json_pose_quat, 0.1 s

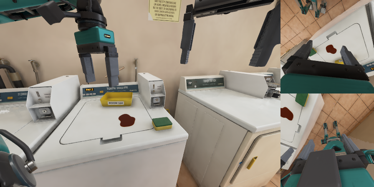R 345 37 1268, 0 0 -100, 0 -100 0, 94. L 282 300 1207, 0 -1 -100, -4 100 -1, 94. Camera 118 51 1269, 78 52 -36, 55 -83 0
{"right": {"position": [0.345, 0.037, 1.268], "rotation": [0.001, -1.000, 0.000, -0.001], "gripper": 0.094}, "left": {"position": [0.282, 0.300, 1.207], "rotation": [0.001, 0.022, -1.000, 0.005], "gripper": 0.094}}

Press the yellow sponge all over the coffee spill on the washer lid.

{"left": {"position": [0.290, 0.296, 1.199], "rotation": [0.007, 0.070, -0.997, 0.020]}}
